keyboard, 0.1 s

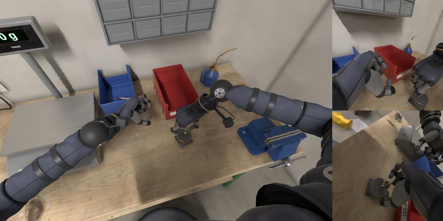R 74 574 332, -4 100 4, -96 -2 -28, 21, tips 16 21 106, 17 72 108, 7 43 73, -10 41 65, -22 39 58. L -54 490 362, 70 67 24, 4 30 -95, 18, tips 17 -23 107, 17 -70 108, 6 -43 74, -10 -40 66, -22 -39 59. Camera 646, 0 80 60, 100 0 0

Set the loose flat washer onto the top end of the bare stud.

R> r1 little 0 0 1
